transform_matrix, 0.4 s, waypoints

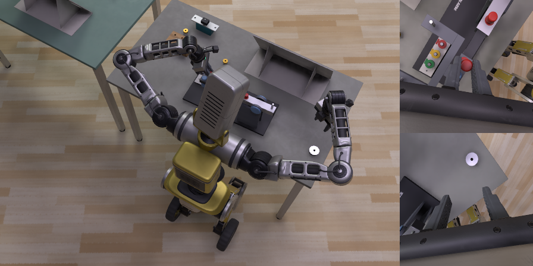R 380 -360 274, 0 0 -100, -50 -87 0, 54. L 366 183 276, 15 -40 -90, -93 -37 1, 18. Base. Camera -574 -327 1826, 38 23 -90, 50 -86 -1
right matrix: 0.865 -0.501 0.002 0.380 -0.501 -0.865 0.004 -0.360 0.000 -0.005 -1.000 0.274; gripper: 0.054
left matrix: 0.341 -0.927 0.154 0.366 -0.838 -0.374 -0.398 0.183 0.426 0.007 -0.905 0.276; gripper: 0.018
base: 0.000 0.000 0.000

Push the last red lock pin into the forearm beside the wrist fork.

right matrix: 0.865 -0.501 0.003 0.379 -0.501 -0.865 0.004 -0.360 0.000 -0.005 -1.000 0.275
left matrix: 0.341 -0.927 0.154 0.356 -0.838 -0.374 -0.397 0.206 0.426 0.006 -0.905 0.292; gripper: 0.000
